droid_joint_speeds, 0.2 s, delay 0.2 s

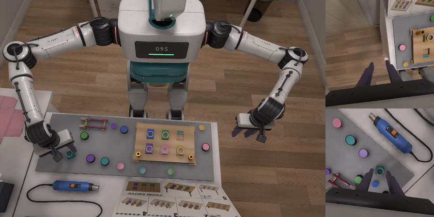R joints 98 65 -106 91 93 -81 -2, 474 -406 57, 0 0 -100, 46 -89 0, 49. L joints 86 70 -77 110 92 -99 36, 415 350 131, 0 0 -100, -6 -100 0, 45. Torso joints 301. Base. Camera 706 -35 989, -43 5 -90, 2 100 5

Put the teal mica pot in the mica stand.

[0.00, -0.03, -0.18, -0.01, 0.01, 0.18, -0.04, 0.62, 0.01, 0.00, 0.00, 0.00, 0.00, -0.01, 0.00, 0.65, -0.003, 0.000, 0.000, 0.00]
